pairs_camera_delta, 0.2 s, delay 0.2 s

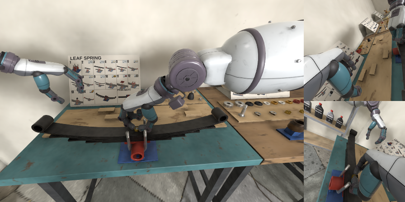R -52 97 410, -7 85 53, -95 -22 22, 2, tips 25 42 133, 27 74 136, 9 56 79. L -335 -29 480, 19 73 66, -69 57 -45, 57, tips 21 -19 153, 30 -97 155, 6 -96 155. Base. Head -4 31. Camera 392, 0 -86 -52

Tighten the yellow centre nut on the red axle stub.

R: position x=+0 y=+1 z=-2 grip=+2 thumb thumb_x=+0 thumb_y=-1 thumb_z=+0 index index_x=+0 index_y=+2 index_z=+0 middle middle_x=+0 middle_y=+0 middle_z=+0 | L: position x=+0 y=+0 z=-1 grip=-1 thumb thumb_x=+0 thumb_y=+0 thumb_z=+0 index index_x=+0 index_y=+0 index_z=+0 middle middle_x=+0 middle_y=+0 middle_z=+0 | base forward=+0 left=+0 turn_left=+0.0
